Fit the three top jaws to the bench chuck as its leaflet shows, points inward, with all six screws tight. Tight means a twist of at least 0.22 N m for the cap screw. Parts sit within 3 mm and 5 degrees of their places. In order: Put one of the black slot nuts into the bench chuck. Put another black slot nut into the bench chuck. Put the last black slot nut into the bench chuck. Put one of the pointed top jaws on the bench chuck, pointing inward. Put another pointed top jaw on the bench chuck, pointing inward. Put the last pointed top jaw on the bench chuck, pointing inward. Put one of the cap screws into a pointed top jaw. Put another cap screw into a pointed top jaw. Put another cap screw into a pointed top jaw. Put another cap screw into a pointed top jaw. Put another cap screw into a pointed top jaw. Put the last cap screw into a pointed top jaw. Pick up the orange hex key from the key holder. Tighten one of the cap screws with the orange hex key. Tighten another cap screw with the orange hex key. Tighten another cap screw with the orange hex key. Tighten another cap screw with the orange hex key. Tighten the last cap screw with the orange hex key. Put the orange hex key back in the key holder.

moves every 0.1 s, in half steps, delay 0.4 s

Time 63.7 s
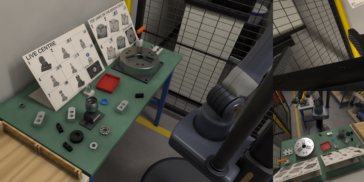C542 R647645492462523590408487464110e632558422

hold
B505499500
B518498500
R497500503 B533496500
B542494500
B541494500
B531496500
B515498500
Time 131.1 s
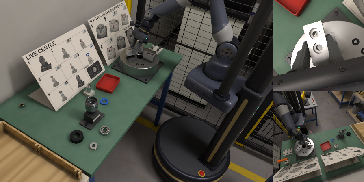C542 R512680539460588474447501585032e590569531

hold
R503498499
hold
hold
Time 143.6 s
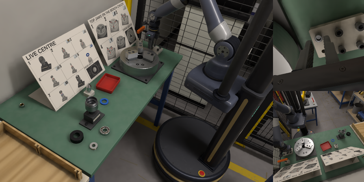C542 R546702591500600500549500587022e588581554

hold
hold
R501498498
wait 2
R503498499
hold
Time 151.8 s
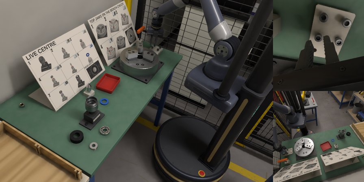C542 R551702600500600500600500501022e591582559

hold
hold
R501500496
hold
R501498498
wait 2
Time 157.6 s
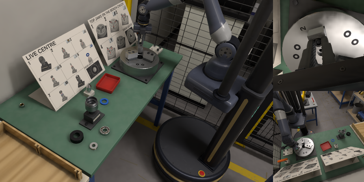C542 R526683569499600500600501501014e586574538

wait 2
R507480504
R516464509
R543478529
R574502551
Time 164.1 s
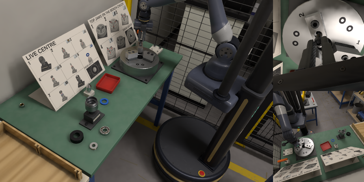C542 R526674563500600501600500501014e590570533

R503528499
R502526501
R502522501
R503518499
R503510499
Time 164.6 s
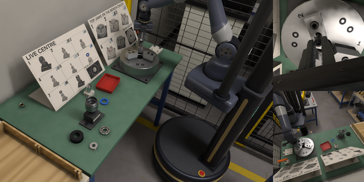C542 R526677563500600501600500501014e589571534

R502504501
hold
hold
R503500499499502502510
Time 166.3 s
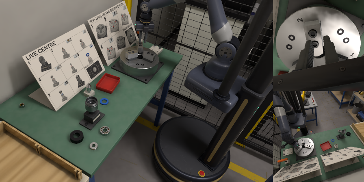C542 R530678568500600501597500525022e590571536

R549534570502406501500
R549538570502406501500
R549542570500406500500
R547546570502408501500
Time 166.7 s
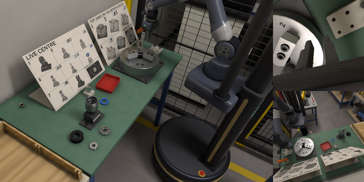C542 R540682584499600500560500580022e593572543

R543552562502418501500
R536552550502432501500
R523542533502456501500
R510526514501480498500
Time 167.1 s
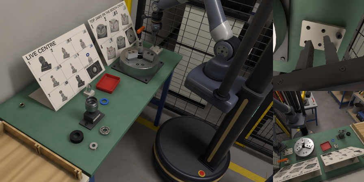C542 R550691600499600500492500600022e594576554

R505512504501492498500
R502506501
hold
hold
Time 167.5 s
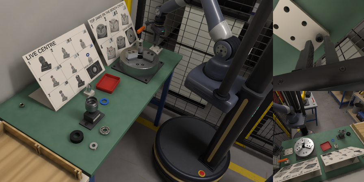C542 R556702609499600500451500587022e595583563

hold
R503498499
hold
R503498499
hold
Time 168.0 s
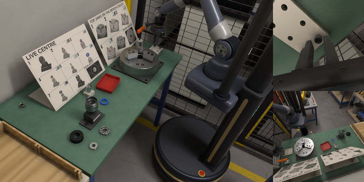C542 R556703610500600500450500586022e594585564

R501498498
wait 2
R503508499
R503518499
R503516499
R500506500
R500500500
hold
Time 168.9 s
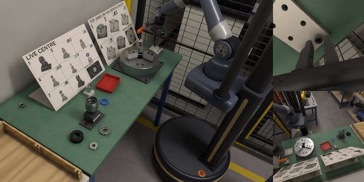C542 R556704609500600500450500586022e594585564

R503500499502500501488
hold
hold
hold
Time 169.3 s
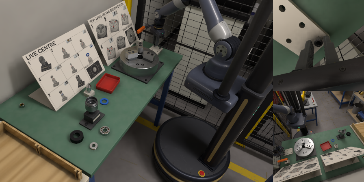C542 R556706609500600500450500586022e593586565

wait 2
R503478499
R501454496
R492428485
R479414468
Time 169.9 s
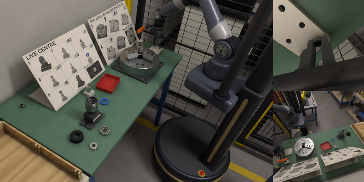C542 R556706609500600501450499586014e593586565

R465410445
R454418428
R446428419497498501500
R444436414
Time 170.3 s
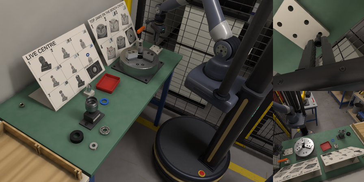C542 R555695607499600501450499586014e595581561

R443442410
R441448409
R440454407500500500500
R438462406
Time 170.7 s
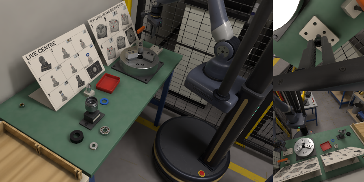C542 R544678591499600501449499586014e597571548

R437468404
R435476401
R437492404
R438510406
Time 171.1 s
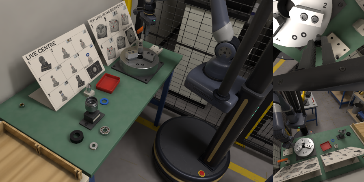C542 R531667571499600501449499586014e596567536

R453534426
R466550449
R483544474
R497528491
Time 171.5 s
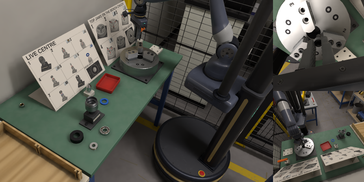C542 R516664549499600501449499586014e590568527

R503514499
R502506501
hold
hold
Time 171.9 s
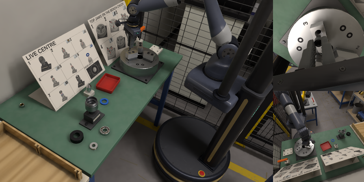C542 R509673539499600501449499586014e582573523

R504498501
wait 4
R503498503
hold
hold
hold
R502510501
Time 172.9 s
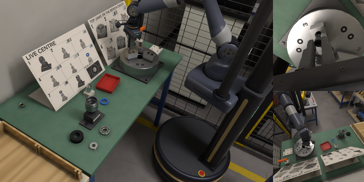C542 R509674539499600500449499586014e581574523

R502520501
R503526499
R503526499
R502524501
R502518501
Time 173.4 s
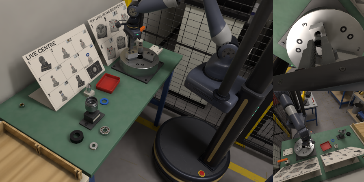C542 R509675539499600500449499586014e581574524

R502510501
hold
R502500501
hold
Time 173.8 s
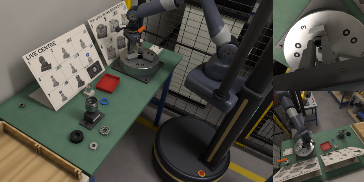C542 R509681539499600500449499586014e578576524

hold
R504498501500500500510
R504498501500500500508
hold
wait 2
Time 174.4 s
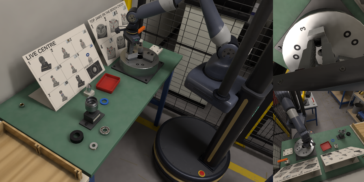C542 R509683539499600500449499586014e578577524

hold
R504478501
R510456509
R534450536
R559460563
R576476584
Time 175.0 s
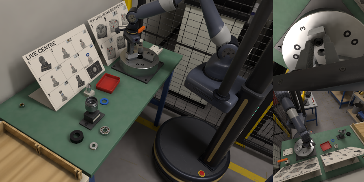C542 R509683539499600500449499586022e578577524

R582496590
R585510593
R584520592
R582528592
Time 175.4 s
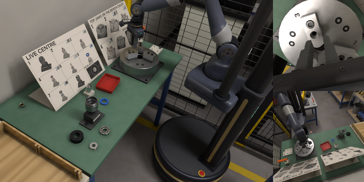C542 R516674547499600500449499586022e585571527

R582532590
R582538590
R581544587
R576552584
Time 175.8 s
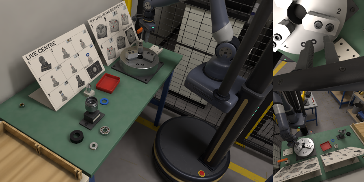C542 R534676568499600500449499586022e594568535

R571558580
R560566568
R547564551
R526550530
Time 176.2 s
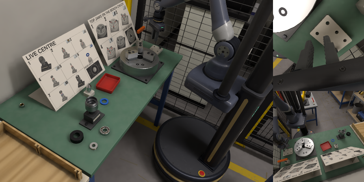C542 R552684587499600500449500586022e599569546

R513532513
R504516501
R503506499
hold
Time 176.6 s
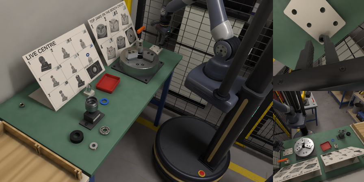C542 R565698602499600500449500586022e600577559

hold
hold
hold
hold
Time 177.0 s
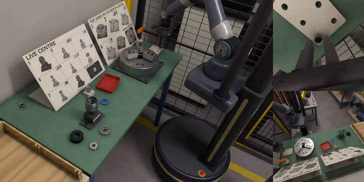C542 R566703604499600500449499586022e599579562

R499500497
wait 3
R503508499
R503516499
R503514499
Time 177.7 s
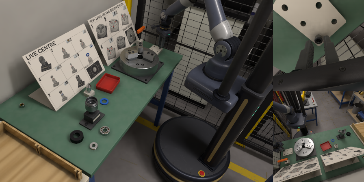C542 R566703604500600501449499586022e599579562

R502506501500502500500
R502502501
hold
R501500498500500500488
hold
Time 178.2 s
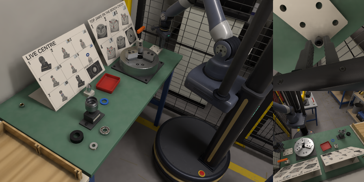C542 R566706604500600500449499586022e598581563

hold
R502498501
hold
hold
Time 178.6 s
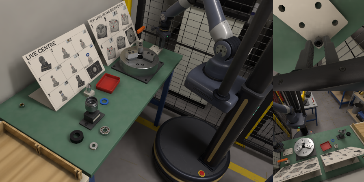C542 R566706604500600500450500586022e598581563

hold
R503476499
R499452496
R489428482
R473414466
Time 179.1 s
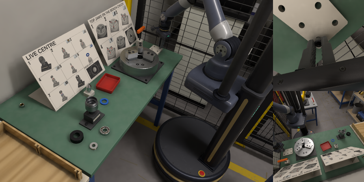C542 R566706604500600500450500586014e598581563

R455412445
R441424428
R432434417
R429444416
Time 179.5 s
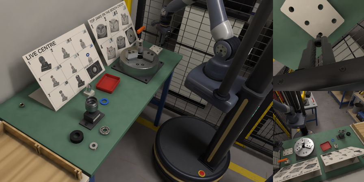C542 R564694601500600501450499586014e600576558

R426450411
R427456409
R425462408
R423470408
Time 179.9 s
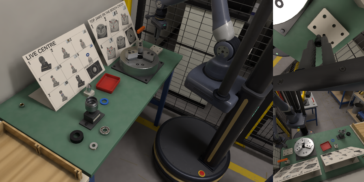C542 R551678585500600501450499586014e601568544

R421480407
R424492410
R434510420
R448526435
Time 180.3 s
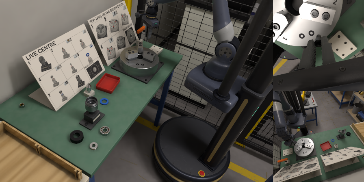C542 R534669565500600501450499586014e598565533

R469530460
R487524483
R499514497
R502506501
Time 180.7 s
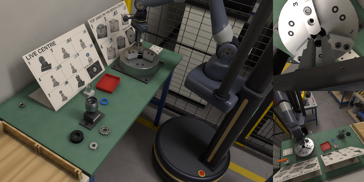C542 R518669546500600501450500586014e589568526

hold
R504500501
hold
hold
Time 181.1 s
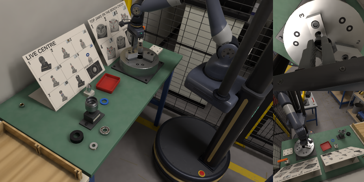C542 R514674542500600500450500586014e584572525

hold
hold
hold
R504498501
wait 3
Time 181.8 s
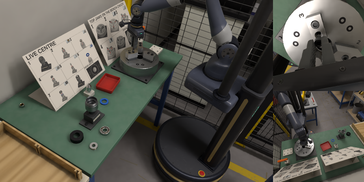C542 R515674543500600500450500586014e584572525

R502508501500498500500
R502520501
R502526501
R502526501
R503524499
R503518499
R502510501
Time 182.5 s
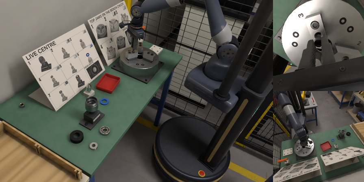C542 R515677543500600500449500586014e583573525

R504504501
hold
hold
R502498501500500500510
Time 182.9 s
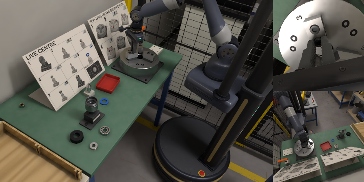C542 R514682542500600500449500586014e581574526

R502498501500500500508
hold
hold
hold
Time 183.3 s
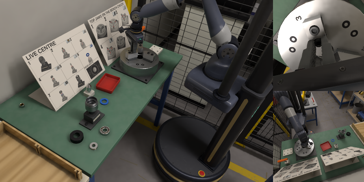C542 R515683543499600500449500586014e581575526

hold
R504478501
R505454510500498500500
R511436537499492502500
R516432568500486500504
R518442592500480500500
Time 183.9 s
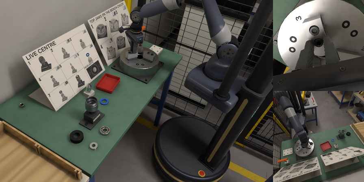C542 R515682543500600500449500586022e581575526

R521456610500476500503
R524468619500476500500
R526478622500476500500
R526490622500474500500
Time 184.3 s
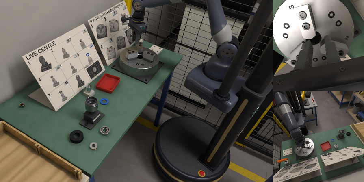C542 R517669553499600500442499582026e586571528

R526500622502474501505
R526512620502474501500
R526524616502474501500
R521538597502480501500
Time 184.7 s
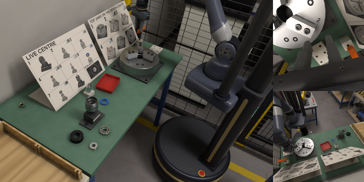C542 R522663579499600499428500569028e589572538

R516548575502484501500
R508542540
R505528516
R503514503502498501500
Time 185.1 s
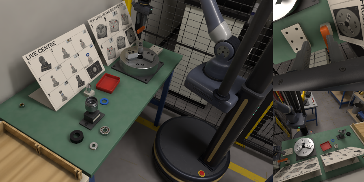C542 R527667605499600500416499554033e588580552

R502506501
R501500498500500500500
hold
hold
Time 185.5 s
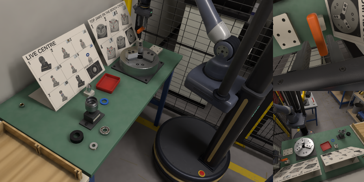C542 R528675614499600500413499549033e586587560

hold
hold
hold
R501498498
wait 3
R503522499
R503546499
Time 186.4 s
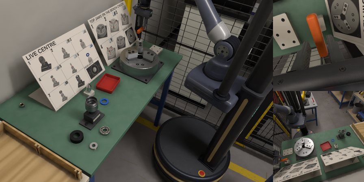C542 R528675613499600500413499549033e586587560

R502560501
R503562499
R503552499
R503534499502500501500
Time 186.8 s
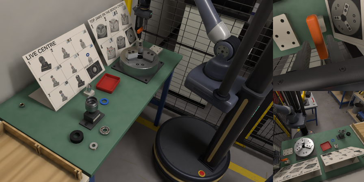C542 R528679613499600500413499549033e586588560

R503518499
R503506499
R502502501
R502500501500500500467
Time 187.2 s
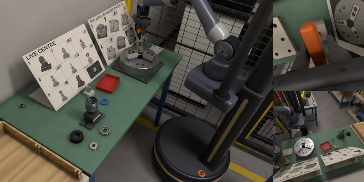C542 R528691613499600500413499549033e583593563

hold
hold
hold
hold
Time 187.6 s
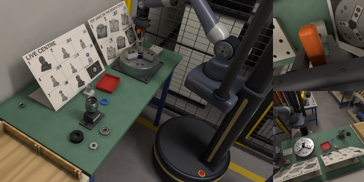C542 R528693613499600501413499549033e582594563

hold
hold
hold
R501476498
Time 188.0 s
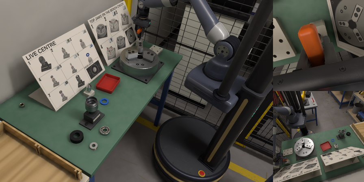C542 R528693614499600501413499549020e582594563

R503452499
R503426499
R502412494500498500500
R500408473500480500500
R499412445500460500500
R498422415500442500500
R497436398499430497500
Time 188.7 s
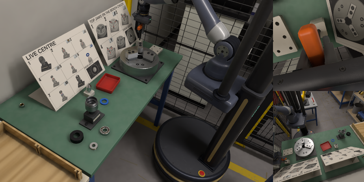C542 R528684613499600501413499549020e584590561

R497448386499420497500
R497462386500418500500
R497480394500426500500
R498496409498436499500
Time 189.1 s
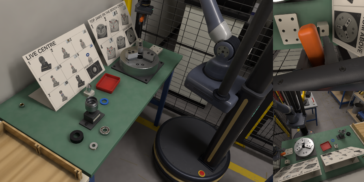C542 R527665602499600501403499523020e589578551

R500510441498458499500
R502514475497482501500
R502512492
R503506499500500500500
